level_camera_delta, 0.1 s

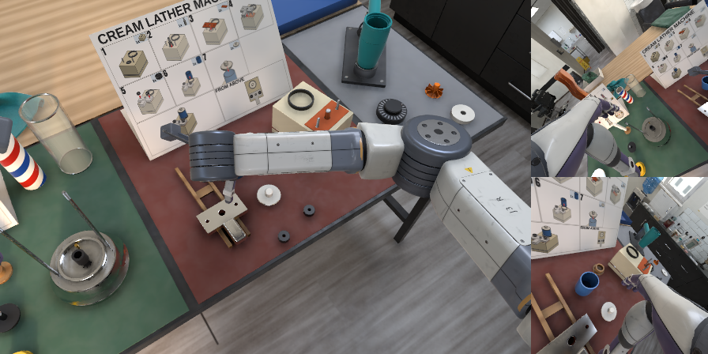R -36 672 440, 0 100 0, 51 0 86, 96, tips 15 -20 119, 21 113 120, 4 114 121, -13 115 117, -28 112 97. L -310 386 202, 0 100 0, 54 0 -84, 96, tips 15 12 123, 21 -106 124, 4 -106 125, -13 -107 122, -28 -104 102. Camera 794, 0 84 54, 100 0 0

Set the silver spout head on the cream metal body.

R483513486500516500500t500500500i500500500m500500500r500501500l500500500 L500499500500500500500
